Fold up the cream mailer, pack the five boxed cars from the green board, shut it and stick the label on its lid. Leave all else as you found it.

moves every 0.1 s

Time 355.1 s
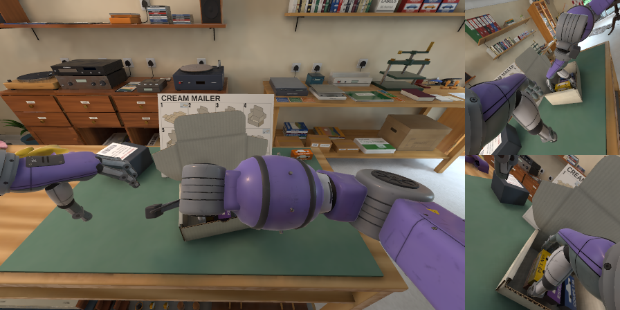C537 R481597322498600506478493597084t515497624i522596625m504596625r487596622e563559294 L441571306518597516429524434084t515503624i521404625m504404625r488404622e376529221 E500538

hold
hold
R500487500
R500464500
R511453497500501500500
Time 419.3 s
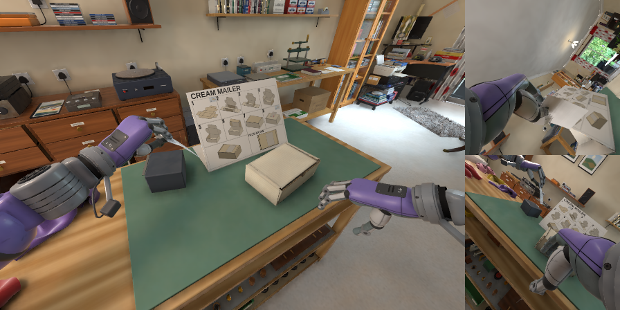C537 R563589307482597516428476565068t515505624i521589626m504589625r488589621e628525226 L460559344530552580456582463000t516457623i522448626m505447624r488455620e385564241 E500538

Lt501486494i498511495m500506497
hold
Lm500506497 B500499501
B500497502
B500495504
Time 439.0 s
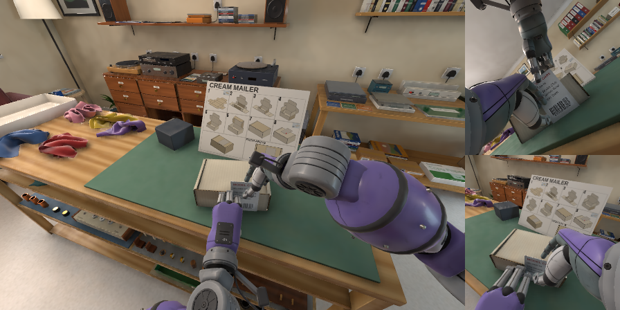C537 R512584326456590506513500599023t515521625i515573625m506544575r491540566e593573273 L502600321502561579491579439023t515472624i521435625m504434625r488434622e433607234 E500538

Rt500503500i500498500
Rt500505500i500496500
Rt500505500
Rt500505500i500496500
Rt500504500i500496500
Rt499504500i499496500
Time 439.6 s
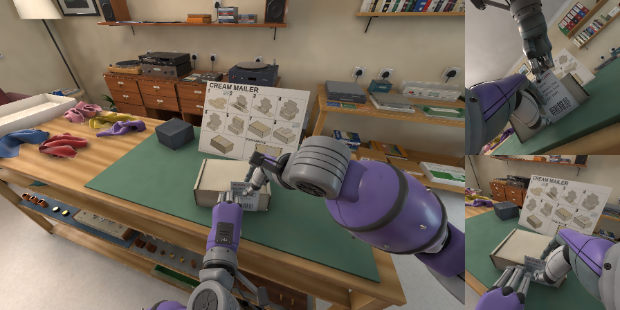C537 R512584326456590506513500599013t516528625i516568625m506544575r491540566e594573273 L502600320502561579491579439023t515472624i521435625m504434625r488434622e433607234 E500538

Rt499504500i499496500
Rt500504500i500495500
Rt500505500i501495500
Rt500505500i501495500
Rt500505500i501495500
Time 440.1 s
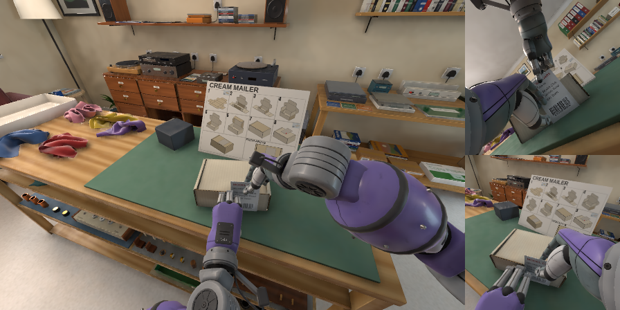C537 R512584326456590506513500599003t515534625i516561625m506544575r491540566e594573273 L502600320502561579491579439023t515472624i521435625m504434625r488434622e433607234 E500538

Rt500505500i500495500
Rt500505500i500495500
Rt500505500i500495500
Rt500505500i501495500
Rt500503499i500497499
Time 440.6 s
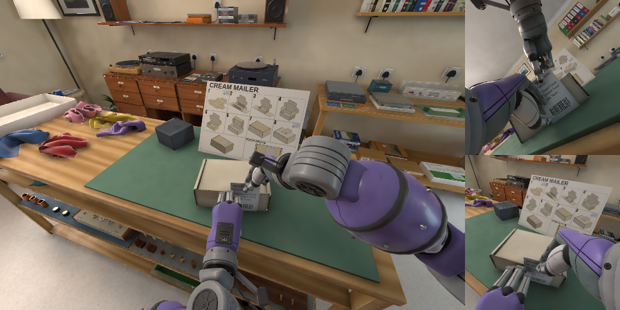C537 R512584326456590506513500599000t515541625i516554626m506544575r491540566e594573273 L502600320502561579491579439023t515472624i521435625m504434625r488434622e433607234 E500538

Rt500508497i501492497m500500498r499500499
Rt501513495i502487495m500500497r500500497
Rt502515494i503486494m500500497r500500497
Rm500500497r500500497 L498500499t500498500i500502500m500503500r500503500
Rm500500497r500500497 L493499496499501500500i500501500m500501500
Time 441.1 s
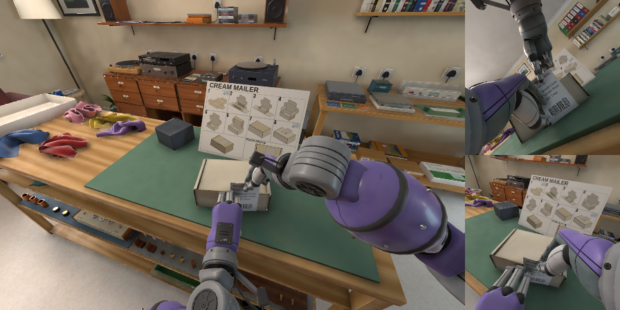C537 R512584326456590506513500599000t516543624i518553625m506544571r490540563e594573273 L502600320502561579491579439022t515472624i521435625m504435625r488435622e432606234 E500538

Rt501513495m500500497r500500497 L486496494496501501500t501489498i500505499m500503499e484494499
R500498500499500500500i501486494m500500497r500500497 L476491500491502502500t500498500i500502500m500502500e476489507
R500496500498500500500m500500497r500501497 L469486507486504503500t501493498i500504499m500504499e470484517
R499493500497500500500 L467483510481504504500t500503501i500499500m500501500e469480527
R499489499496500501500m500500497r500501498 L470481510478504505500t500495499i500503499m500501499e474476536
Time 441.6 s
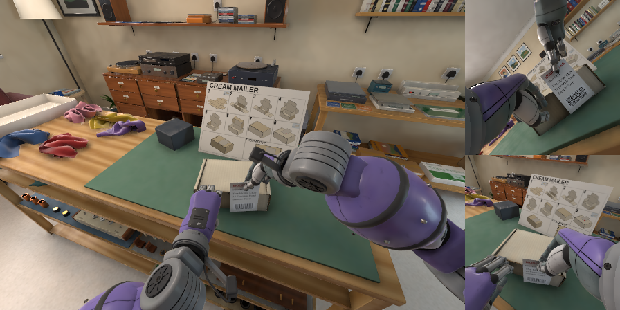C537 R511582326456590503513503599000t515543624i517553625m506544566r490541558e593572274 L489595321503576565484564425011t516465623i521439624m504439625r488437622e419600240 E500538

R500485499495500501500 L478479509475505506500t499504502i500499501m500499501e487476546
R501481500495500500500 L487479508473505507500t500497499i500501500m500501500e501477552
R501477502495500500500t502513495m500501498r500501499 L493480508472504507500t500504501i500498501m500499501e512476555
R501475503494500501500 L497481508472504505500
R501475504492500501500 L501483507472505501500
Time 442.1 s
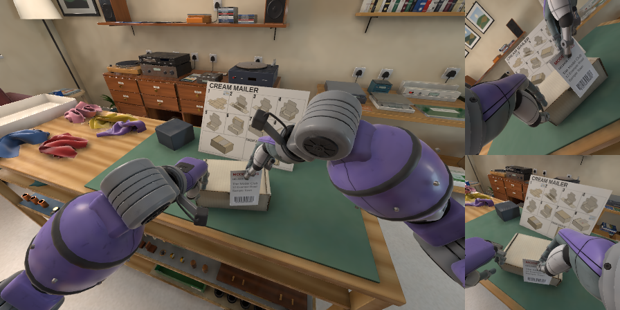C537 R512571326455589494513513598000t515543624i517553625m506545563r490542556e590566281 L481585324496598521472519406014t515467624i521438625m504438625r488437622e420587267 E500538

R500474505491500501500e492480516 L505484508471505497500e513469540
R500479506491500501500e493481513 L507487509472504495500e503462535
R501482506491500501500e496481511 L508487509474503494500e499463528
R501488505492499501500e499483508 L505493504484502495500e499479514
R501490505493500501500e500485506 L502497501
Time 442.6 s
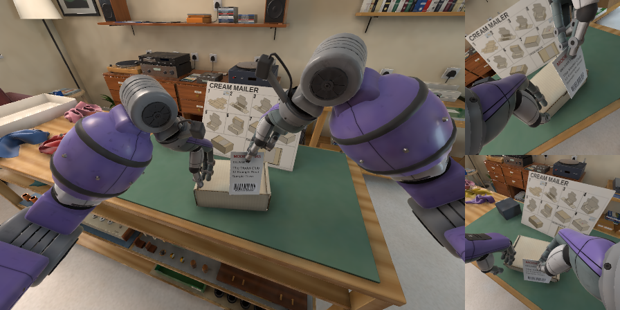C537 R512560328453586479512529595000t515543624i517553625m506545563r490542556e587556287 L484578326503597475464478409015t515468624i521438625m504438626r488437622e423570283 E500538

R500494503495500501500e501488503
R500497502e502491501
R501499501499500500500
hold
hold
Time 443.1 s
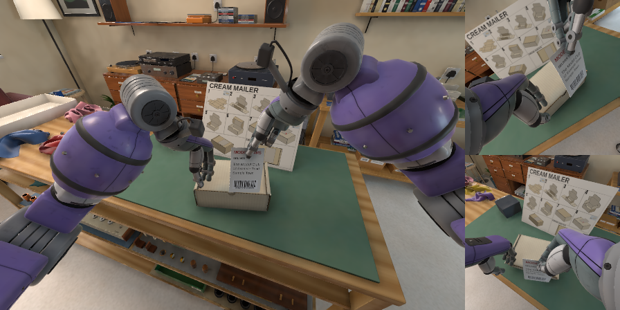C537 R512559329453584475512534593000t515543624i517553625m506545563r490542556e587552288 L484578326504597474464477409015t515468624i521438625m504438626r488437622e423570283 E500538

hold
R498503513492502499500e490491508
R496506526484504497500e481480515
R495508530481504496500e477476516
R496510528482504496500e475476515
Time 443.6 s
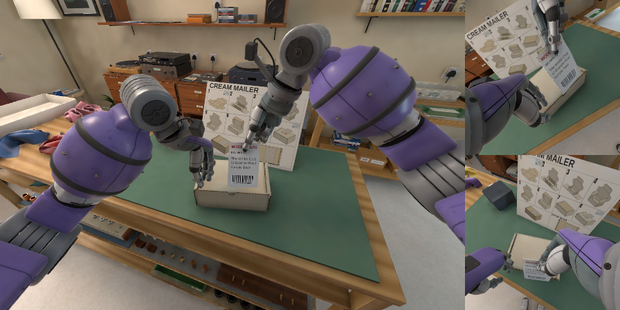C537 R510561339455578458518555582000t515543624i517553625m506545563r490542556e581545293 L484578326504597474464477409015t515468624i521438625m504438626r488437622e423570283 E500538

R497513523485504497500e477484511
R498516518487503499500
R498520514489501500500
R498521512491500500500
R499519509t504513495i502487495r500501499
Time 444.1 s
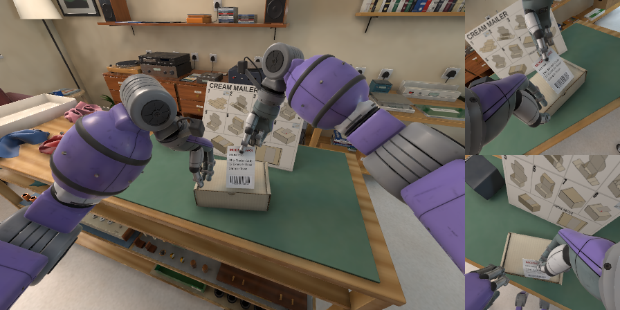C537 R509571347455568442521571567000t515543624i517553625m506545563r490542556e568541298 L484578326504597474464477409015t515468624i521438625m504438626r488437622e423570283 E500538

R501516507
R502515509500501500500
R501515511
R500515511
R500515510
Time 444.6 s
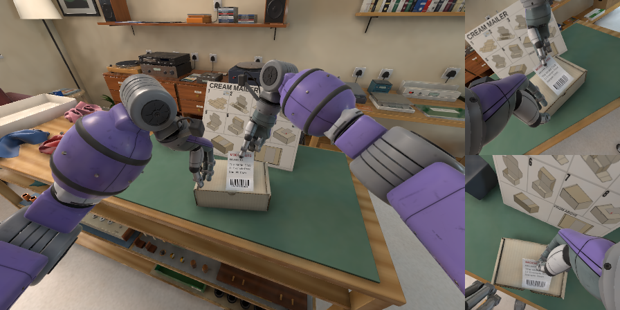C537 R510579352454568442521571567000t516543624i518553625m506545563r490543555e564543298 L484578326504597474464477409015t515468624i521438625m504438626r488437622e423570283 E500538

R501514507
R501513505501500500500
R500510503
R500507502
R500504502
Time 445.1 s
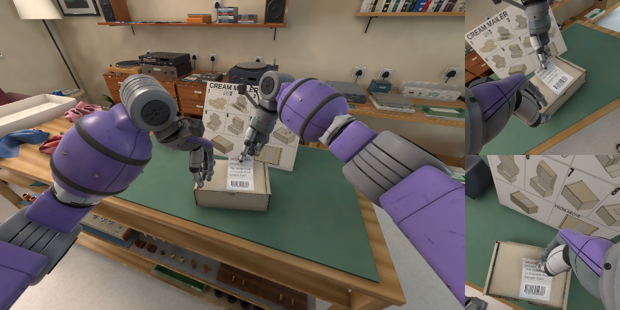C537 R510585354454568443521571567000t516543624i518553625m506545563r490543555e561545299 L484578326504597474464477409015t515468624i521438625m504438626r488437622e423570283 E500538

hold
hold
hold
R500500499500501500500 L515503502500499500500e504493506
R500500498500502500500 L530506504500498500500e509487512
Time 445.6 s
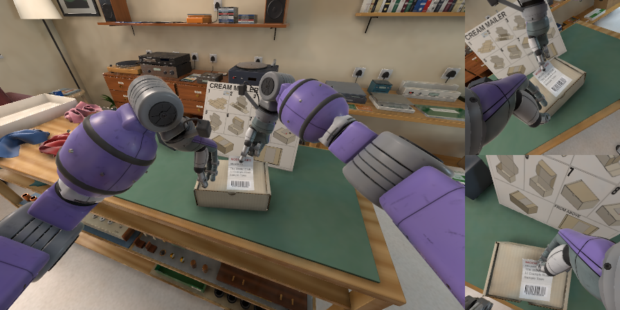C537 R510585354454568443522571567000t516543624i518553625m506545563r490543555e562545299 L487579327504597474465477409015t515468624i521438625m504438626r488437622e424569284 E500538

R501500498500502500500 L536507505500497500500e514487514
R501501499500502500500 L534508505500497500500e520494511
L529509504
L524510502500499499500
R500500499 L520511501
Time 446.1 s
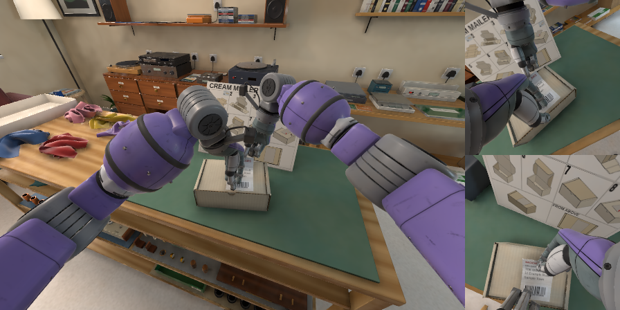C537 R510585354452568444523571567000t516543624i518553625m506545563r490543555e563546298 L505584329505596474469477408015t515468624i521438625m504438626r488437622e434566290 E500538

L517512500
L509511500
R500500500 L502509500
L500507500
L500505500
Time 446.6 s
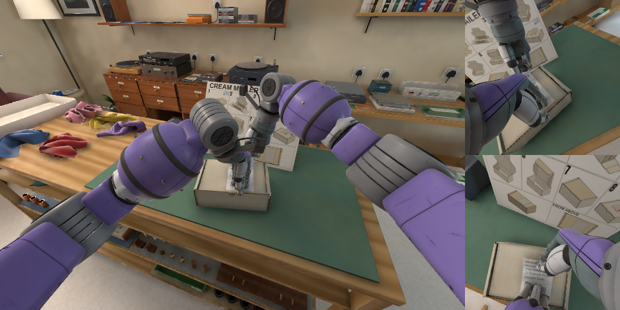C537 R510585354453568444523571567000t516543624i518553625m506545563r490543555e563546298 L509589329506597474469477408015t515468624i521438625m504439625r488437622e437569289 E500538

hold
L500503499
hold
Lm501497501
hold
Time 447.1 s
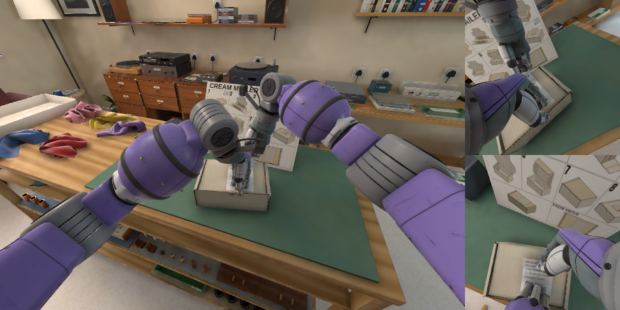C537 R510585354453568444523571567000t516543624i518553625m506545563r490543555e563546298 L509589329505597475469478408015t515468624i521438625m504439624r488438621e437569289 E500538

hold
Rt502507498i500493498
Rt499500500i500499500 Lm500496502
Rt500499500i500501500 Lm499496502r499499500
Rt500499500i500502500
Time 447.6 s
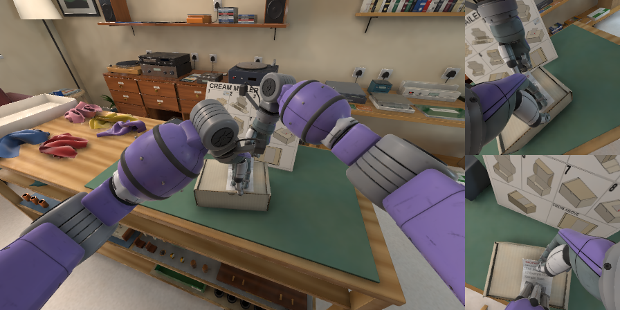C537 R510585354452568444523571567000t516541624i518554626m506545563r490543555e563546298 L509589329505597475469478408015t515468624i521438625m504439625r487438621e437569289 E500538

Rt501498500i500503500
Rt501497500i500503500 Lm500496502r500499501
Rt500491500i499510499m500499504r500498504 Lm500495502
Rt499490500i498512499m500499506r500497506
Rt499492500i498512499m500500506r500497507
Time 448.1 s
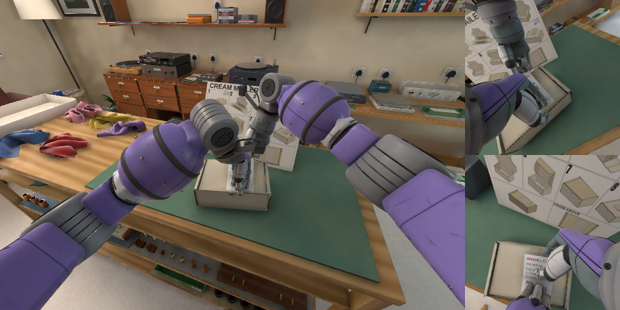C537 R510585353453568444523571567007t516532624i517564625m506544567r490541560e563546298 L509589329506597475468478408015t515468624i521438625m504438625r487437622e437569289 E500538

Rt499495500i497508499m500500503r500499506 L499503500m499495503
Ri497505500m500500502r500500504
Rm500500502r500500503
Ri498502501m500500502
Ri500497501m500500502r500500501 Lr501499500
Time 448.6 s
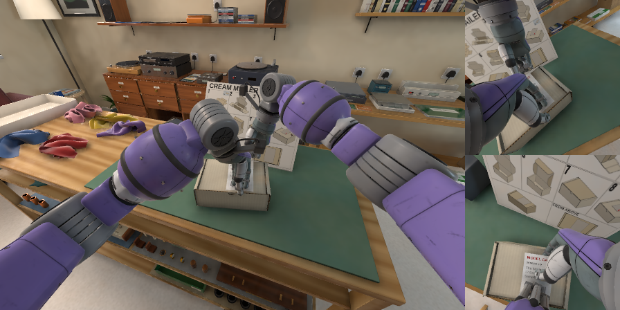C537 R510585354452568444523571567013t515529624i514571625m506544571r490540566e563546298 L509589329506597475468478408015t515468624i521438625m504439625r487437622e437569289 E500538

Ri501494500m500500502
Ri501494500m500500502 Lm500494503
R502499502m500500502
R505498505
R509497507 Lr499500500
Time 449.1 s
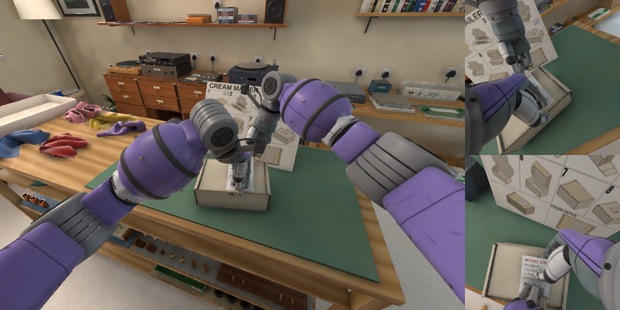C537 R512584355452568444523571567010t515529624i515565625m507544574r490540566e563546298 L509589329506597475468478408015t515468624i521438625m504439625r488437622e437569289 E500538

R513497509 Lm500493503
R517496506504500500500
R521492501510500500500
R521492494516500502500
R517495488521499506500e557518476
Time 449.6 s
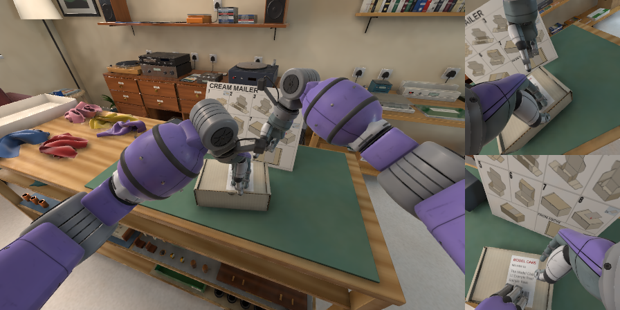C537 R522581356451576458522557579010t515529624i515565625m507544574r490540566e575547295 L508589329506597475468478408015t515468624i521438625m504439625r487437622e437569289 E500538

R513498485523498508500 Lm500492503
R509500483523498510500
R506502482523497511500
R506503482523497511500
R505506482521497510500
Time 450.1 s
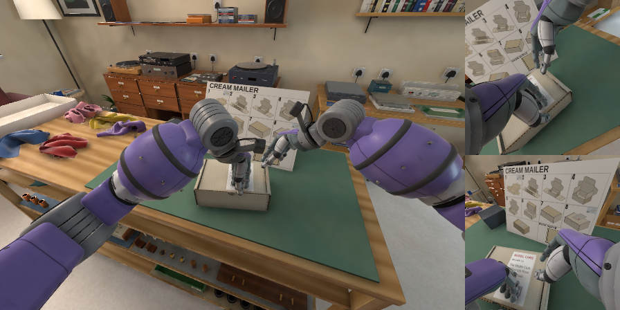C537 R526582348438578491511520597010t515529624i515565625m507544574r490540566e601559276 L508589329506597475469478408015t515468624i521438625m504438625r487437622e437569289 E500538

R502510484518498509500
R499514486512499506500 Lm499492503
R497516490
R497514496500499501500
R499511499
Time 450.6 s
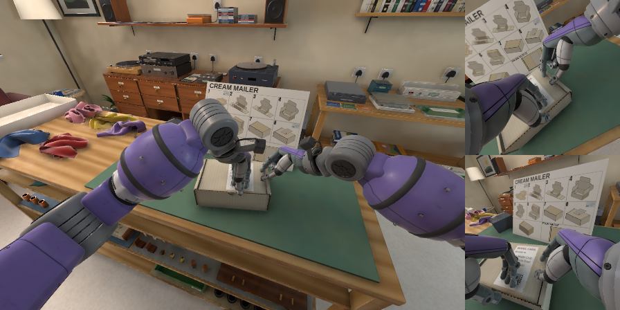C537 R525588342433574500508507599010t515529624i515565625m507544574r490540566e608565264 L509589329506597475468478408015t515468624i521438625m504438625r487437622e437569289 E500538

R500508500
R500505501 Lm500491503
R500505500
R500505500i499501500
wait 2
L500503503
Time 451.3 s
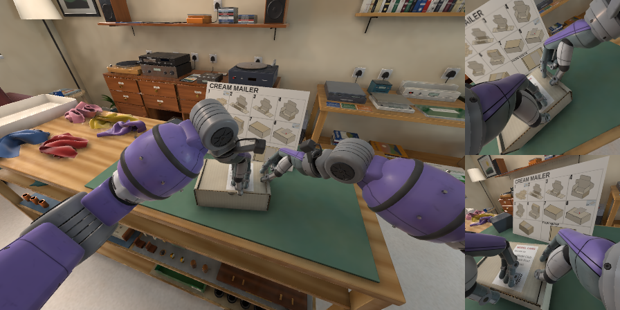C537 R525589343432574501508506600010t515529624i516564625m507544574r490540566e608566264 L509589329506597475469478408015t515468624i521438625m504438625r487437622e437569289 E500538

Ri498502501 L500503506
L500502508
L500502508
L500502506
Ri498503500 Lm499491504
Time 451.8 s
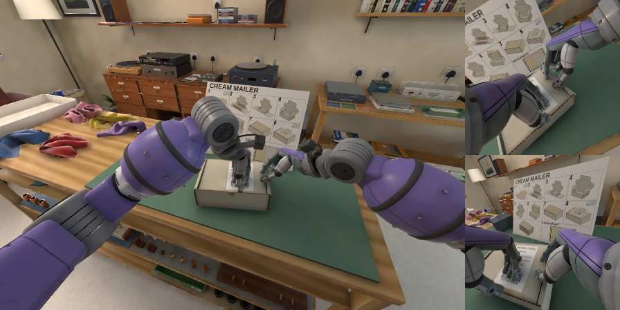C537 R525589343432574501507506600010t515529624i515564625m507544574r490540566e608566264 L509589332505597474469477408015t515468624i521438625m504438625r487437622e438568290 E500538

hold
hold
L500502510
L501502519
Ri498503501 L502502524
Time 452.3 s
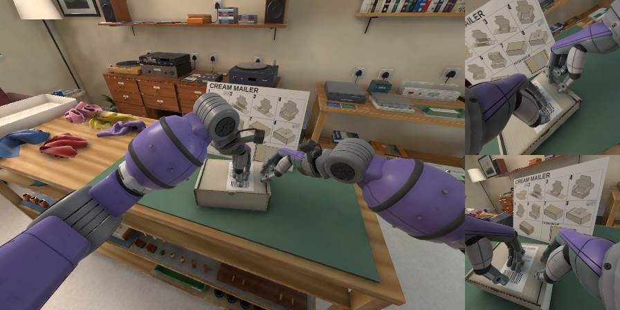C537 R525589343432574501507506600010t515529624i515564625m507544574r490540566e608566264 L509588337505596474469477408015t515468624i521438625m504438625r487437622e439567291 E500538

L502502525
L502502526
L501502526
L501502524
Ri498504500 L500501519
